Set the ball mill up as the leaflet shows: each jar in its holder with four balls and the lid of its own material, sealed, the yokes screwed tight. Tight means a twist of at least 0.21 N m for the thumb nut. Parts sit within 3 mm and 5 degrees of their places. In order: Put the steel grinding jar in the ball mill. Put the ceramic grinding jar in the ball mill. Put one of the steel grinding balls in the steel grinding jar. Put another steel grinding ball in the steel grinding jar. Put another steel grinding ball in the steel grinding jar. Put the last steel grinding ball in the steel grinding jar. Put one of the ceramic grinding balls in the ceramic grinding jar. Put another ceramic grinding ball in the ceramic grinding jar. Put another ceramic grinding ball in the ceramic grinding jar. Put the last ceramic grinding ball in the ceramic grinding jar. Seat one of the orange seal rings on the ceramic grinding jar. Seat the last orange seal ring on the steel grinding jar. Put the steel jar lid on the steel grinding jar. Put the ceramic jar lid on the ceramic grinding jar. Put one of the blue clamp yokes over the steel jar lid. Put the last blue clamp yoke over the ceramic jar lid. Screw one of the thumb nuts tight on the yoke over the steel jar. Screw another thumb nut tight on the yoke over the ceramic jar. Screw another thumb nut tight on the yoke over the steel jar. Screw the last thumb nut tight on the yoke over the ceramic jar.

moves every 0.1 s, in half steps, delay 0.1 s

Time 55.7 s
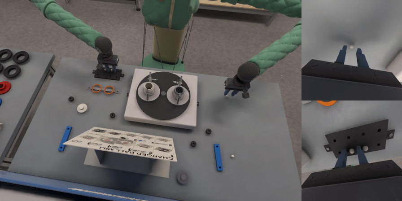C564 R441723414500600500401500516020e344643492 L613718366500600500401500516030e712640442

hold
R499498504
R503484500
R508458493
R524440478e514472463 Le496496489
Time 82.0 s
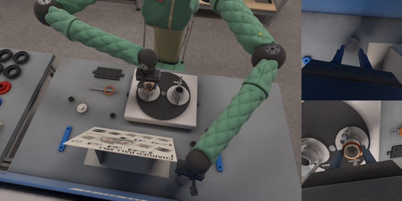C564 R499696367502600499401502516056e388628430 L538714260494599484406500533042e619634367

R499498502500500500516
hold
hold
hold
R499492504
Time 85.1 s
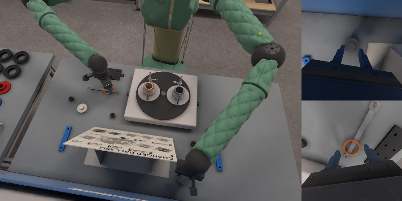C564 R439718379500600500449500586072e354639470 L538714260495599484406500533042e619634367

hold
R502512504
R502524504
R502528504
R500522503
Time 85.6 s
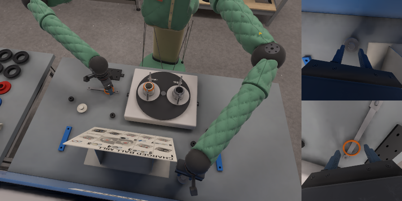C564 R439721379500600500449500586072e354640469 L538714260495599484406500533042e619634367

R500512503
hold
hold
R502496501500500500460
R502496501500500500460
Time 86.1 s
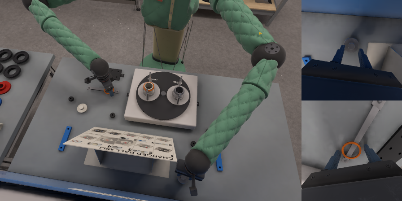C564 R439724380500600500449500586072e354642469 L538714260495599484406500533042e619634367

R500498503500500500460
R499498502500500500460
R499498502500500500490
R502498501500500500490
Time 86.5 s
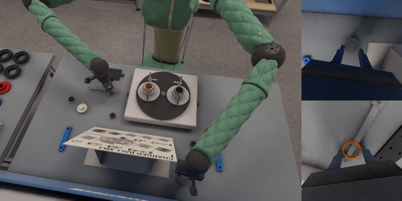C564 R439724380500600500449500586057e354642469 L538714260495599484406500533042e619634367

R502494501500500500490
R502472501498498499500
R502444501498494499500e504478495
R506418502500488500500e507462491
R513402500502482501500 Le475514493
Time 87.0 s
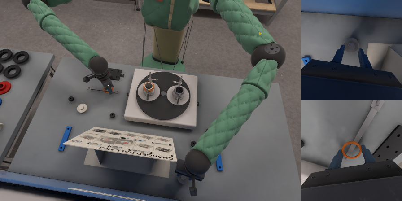C564 R439719379500600499447501585057e354639470 L538714260495599484406500533042e619634367

R522396497500480500500e511464483
R532398495500480500500e518468474
R543412493502480501500 Le475514496
R560414488500480500500
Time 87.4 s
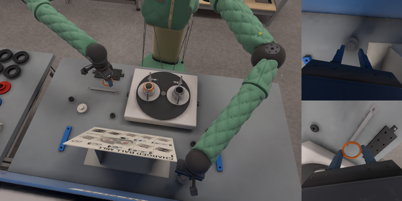C564 R444698379500600500436500577056e355629468 L538714260495599484406500533042e620635367

R575432488501482498500
R587448487500482500500
R596466484500480500500e556486422
R598482482500480500500e563490420
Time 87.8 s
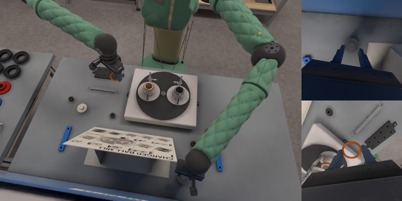C564 R459683376500600500425500566057e363622457 L538714260495599484406500533042e619633367

R602488483500480500500e568494419
R600492482498480499500e570502423
R600490482498480499500e569504427
R599490484498482499500e573504430
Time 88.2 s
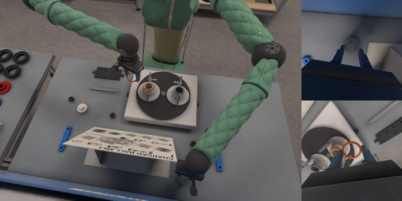C564 R481680371500600500416500554057e377619442 L538714260495599484406500533042e619633367

R599490484500480500500e576504432
R602490483500480500500e584506431
R600490482498480499500e582510437
R599492484498480499500e584510441
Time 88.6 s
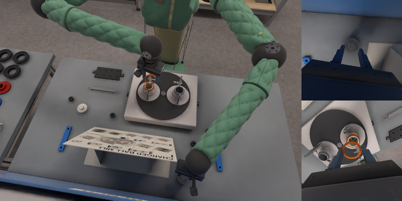C564 R504678367499600500409499541057e393617427 L538714260494599484406500533042e619633367

R599496484498480499500e587510444
R601502485500482500500e590514446
R594518484500482500500e583524453
R579536486498482499500e576536458
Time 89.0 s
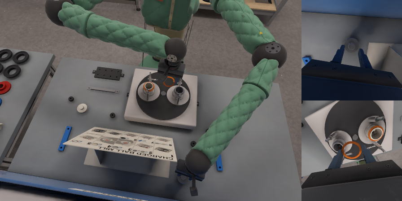C564 R526678363499600500404499527057e412617416 L538714260494599484406500533042e619633367

R552546492498486499500e551538471
R524546498498492499500
R506532502
R499518504
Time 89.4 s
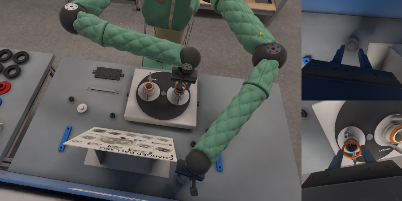C564 R538688360500600500401500517057e422623410 L538714260494599484406500533042e619633367

hold
hold
hold
hold
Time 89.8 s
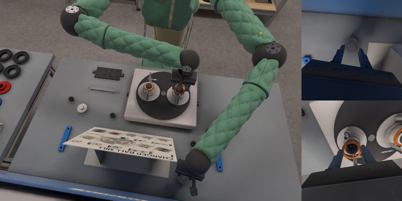C564 R538691361500600500401500517057e423624410 L538714260495599484406500533042e619633367

hold
hold
R498496503
R496496505
hold
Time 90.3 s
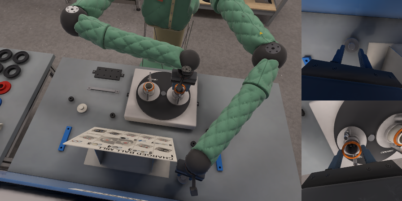C564 R538691361500600500401500517057e422624410 L538714260494599484406500533042e619633367

hold
hold
R500502503 L500510500
R502508501498498499500 L498526499
R502514501 L497530498
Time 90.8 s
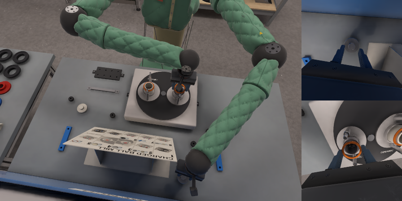C564 R538691361500600500401500517057e422624410 L538715260494599484406500533042e619633367

R499516502 L497520498
R499516504 L499510502
R499514504
R499508504
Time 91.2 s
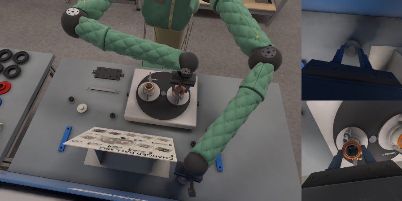C564 R538695361500600500401500516057e422626410 L537721259494599484406500533042e617637366

hold
hold
hold
R499498502
R499494502498500499500
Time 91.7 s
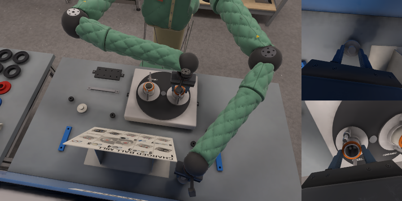C564 R538695361500600499401500516056e422627410 L538721259494599484406500533042e617637366

R499494502493498499500
R498494503488498499500
R499500504491500498500
R498504503
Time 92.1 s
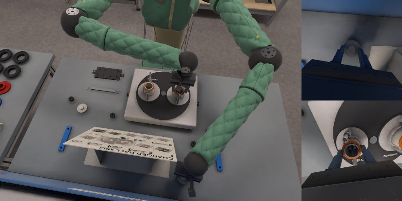C564 R538695361501600495401501515056e421626410 L538721259494599484406500533042e617637366

hold
hold
R500498503
hold
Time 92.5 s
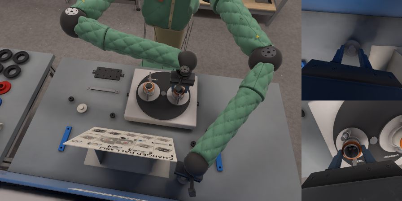C564 R538696361501600493401502515056e421626410 L538721259494599484406500533042e617637366

R500498503500500500513 L500496503499502502460
L499496502499502502460
L499496502500500500460
L498494503498500499464
hold
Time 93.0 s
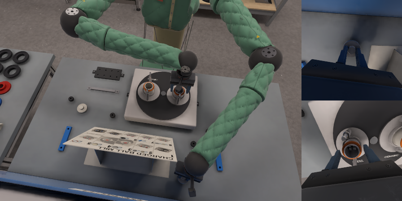C564 R538696361501600494401502515069e421626410 L538721259494598484406500534023e617637366

hold
R498492503 L501492506
R492472507 L506474512500498500500
R480452510 L513452525
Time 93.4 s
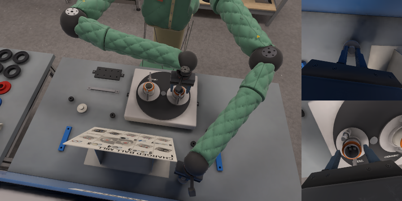C564 R538696361501600494401502515069e421626410 L538721259494598483406500534023e618637366

R448454518 L530442549500498500500
R416468523 L544440570500496500500e565472521
R402484525503500500500e422500541 L550446579e572474525
R396494526 L551450581503496500500e572482528
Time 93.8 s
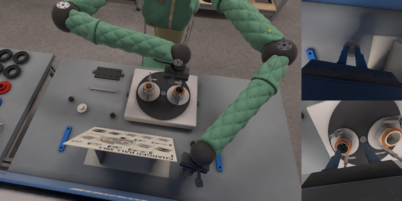C564 R528688364501600493401502515069e411622416 L544711268494598482405500531023e631630371

R399502525 L552456579503496500500e569486531
R399504522 L551454581501496498500e567482535
R398504520502500501500 L543452584500496500500e563488534
R394500519 L535446591502496501500e557484534
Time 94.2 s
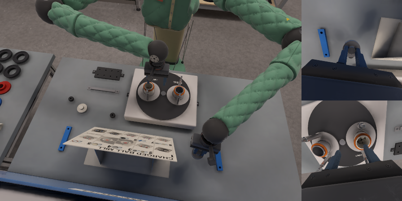C564 R506688368501600494401502515069e392622427 L555702285495598482404500529023e651623380

R395502514503500500500 L524446593503496500500
R395502507 L513448594501496498500
R392502499 L502448595501496498500
R394504496502500501500e453512550 L492446595502496501500e525486520
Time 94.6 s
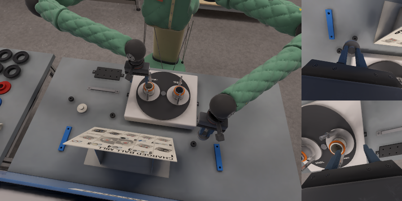C564 R483689371501600496401502515069e376625441 L561691305496598482403500526023e665619389

R398502491e461508543 L480448591502496501500e510478513
R397500486502502501500e464512543 L474448591501496498500
R395502481e470514538 L464452591501496498500
R398502478502500501500 L457452588
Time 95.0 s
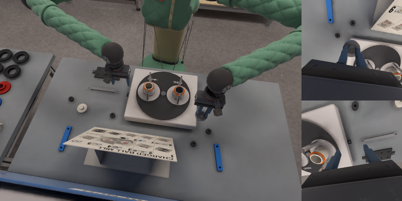C564 R460690368501600497401501516069e365626454 L558680325496598482403500523023e671614395

R397502473 L453454590502496501500
R402502469 L454458588
R401502468502500501500 L451470591500496500500e470476484
R401502468 L451488591501496498500e465478480
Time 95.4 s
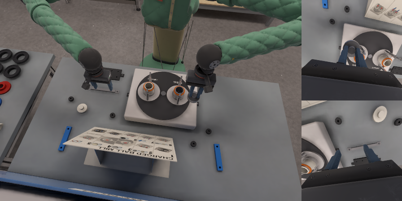C564 R438691362501600498401501516069e359628462 L548671343496598482402500520023e670610395

R401510468 L457526578501496498500e464496474
R407524470 L468558557500496500500e468516473
R414540471 L481566534e476522476
R426556475502500501500 L493554515e484524482
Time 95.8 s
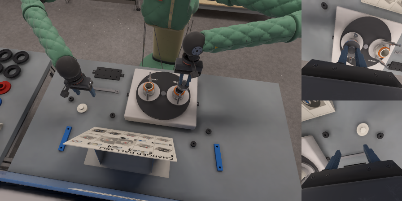C564 R417694355501600499401501516069e356631466 L539677359498598482401501517023e665608392

R448568482 L501534506502500501500e487520487
R466576489 L502518504
R482564496
R493544502 L500498503
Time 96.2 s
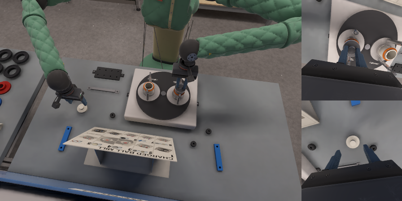C564 R404709350500600500401500516069e356637466 L538686361497598483401500517023e664612390

R500520503
hold
R502496501
hold
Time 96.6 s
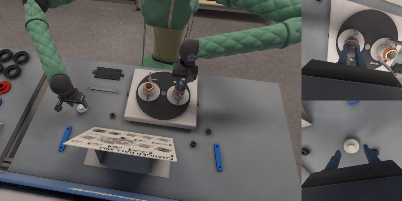C564 R404715350500600500401500516069e356640466 L538686361497598483401500517023e664612390

hold
hold
R502498501
L502496501
R502496501
R502496501
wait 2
R502512504500500500473 L499500502
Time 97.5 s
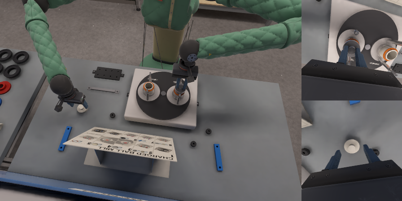C564 R404715350500600500401500516069e356640466 L539686361497598483401500517023e664612390

R502524507 L497504500497500500500
R502528507e508514486 L497514500
R500520503 L499518502
R502510501 L500510503
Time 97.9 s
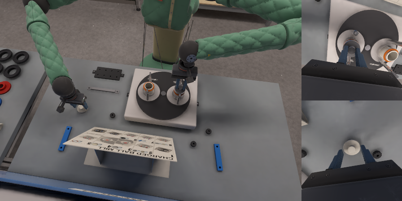C564 R404720350500600500401500515044e356642466 L538688360497598482401500517023e663613389

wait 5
L500496503
hold
hold
hold
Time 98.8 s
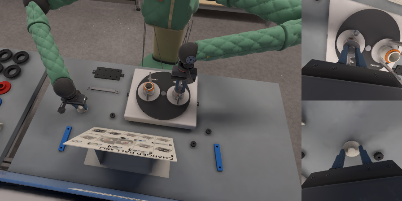C564 R404722350500600500401500516042e356642466 L538690360497598482401500517023e663613389

L502498501500500500540
L502498501500500500540
L500498503500500500540
L500498503500500500532
hold
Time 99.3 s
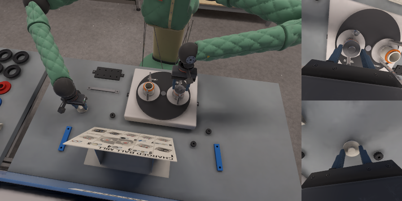C564 R404722350500600500401500516042e356642466 L538690360497598482401500517063e663613389

hold
L498490503
L492472507503500500500
L478458508506500499500
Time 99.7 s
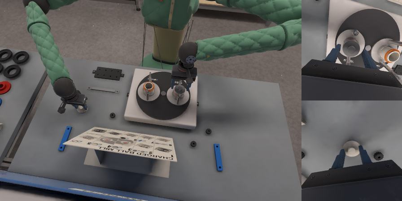C564 R404722350500600500401500516042e356642466 L538689361497598482401500517066e663613389

L449456506507500498500
L426462503510500497500e418472459
L412470499511500499500e399474454
L410478498511500499500
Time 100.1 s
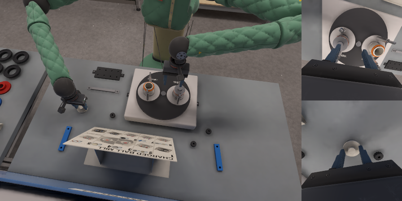C564 R404722350500600500401500516042e356642466 L526680361498599488401500517066e653608384

L410480498511500499500
L413484498510500497500
L417490499508500499500e402498466
L432498500507500501500e421502474
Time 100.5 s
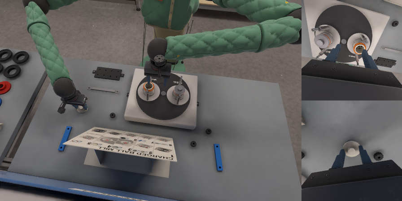C564 R404722350500600500401500515042e356642466 L506677360500600496401501517066e633605376

L457508500504500501500
L482514501
L497510500
hold
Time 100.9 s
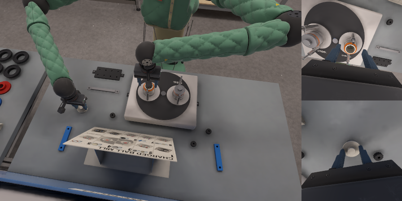C564 R404722350500600500401500515042e356642466 L497679360500600499401500517066e622605373

L503496502500500500500
hold
L501504508
L506522525
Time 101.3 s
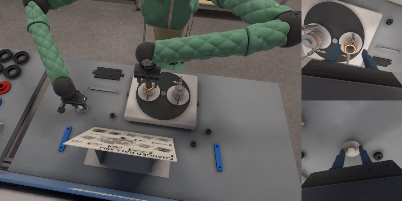C564 R404722350500600500401500516042e356642466 L497680360500600499401500517066e622605372

L509540535
L510552533
L507552526e490532490
L505538514e491520493
